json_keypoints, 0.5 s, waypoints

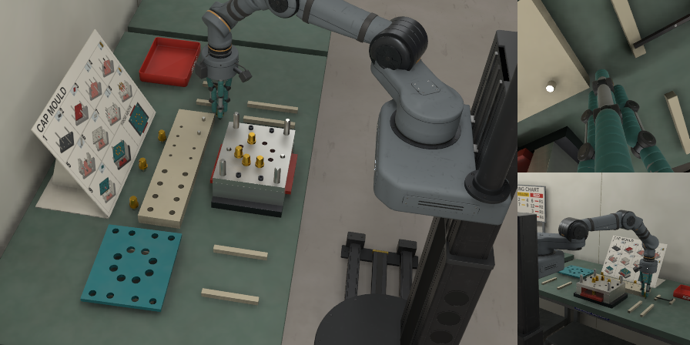R 581 -319 34, 0 0 -100, 27 -96 0, 18. Base. Camera 275 1214 1304, 9 -71 -70, -99 -16 4
{"arm": {"points": [581.1, -319.4, 153.9, 576.2, -301.1, 33.9, 586.3, -337.9, 33.9]}, "base": [0.0, 0.0, 0.000]}

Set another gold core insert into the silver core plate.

{"arm": {"points": [581.6, -319.9, 165.6, 578.7, -309.9, 45.6, 584.1, -329.2, 45.6]}, "base": [0.0, 0.2, 0.000]}
